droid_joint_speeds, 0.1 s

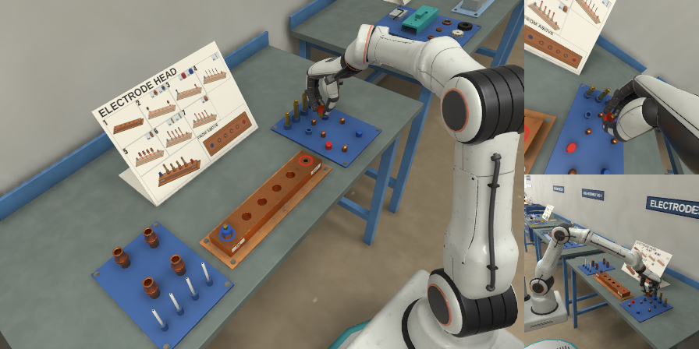R joints 31 18 94 14 41 -50, 665 -274 89, 1 -1 -100, 99 -12 1, 14, tips 21 49 176, 35 84 178, 8 86 177, -14 58 83, -30 58 74. Torso joints 408. Base. Camera 46 449 826, 54 -41 -73, -66 -75 -7

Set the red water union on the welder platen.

[-0.03, -0.18, 0.17, 0.18, 0.39, -0.87, 1.00, 0.000, 0.000, 0.000, 0.000, 0.000, 0.000, 0.000, 0.000, 0.000, 0.000, 0.000, 0.000, 0.000, 0.000, 0.000, 0.000, 0.000, 0.000, 0.00]
